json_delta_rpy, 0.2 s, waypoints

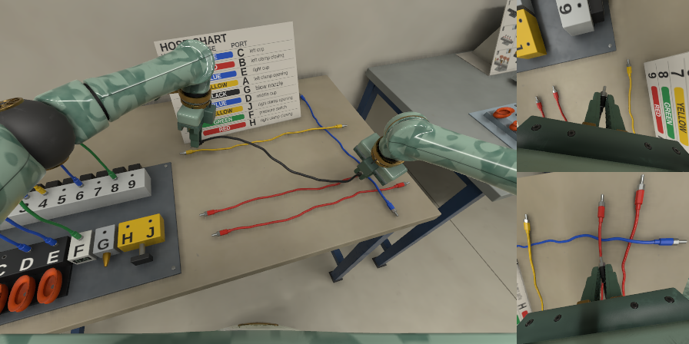R 504 -281 60, 30 2 -95, -81 -52 -27, 11. L 562 163 125, -6 18 -98, 98 -15 -9, 11. Base. Head 0 53. Camera 116 0 581, 60 0 -80, 0 -100 0

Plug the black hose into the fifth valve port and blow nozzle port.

{"right": {"position": {"x": -27.7, "y": 16.2, "z": 3.0}, "rotation": {"roll": 7.8, "pitch": 2.6, "yaw": 2.0}, "grip": 0.00}, "left": {"position": {"x": 6.2, "y": -0.7, "z": 17.9}, "rotation": {"roll": -6.7, "pitch": 0.9, "yaw": -3.2}, "grip": 0.00}, "base": {"forward": -0.2, "left": -0.1, "turn_left": 0.0}}
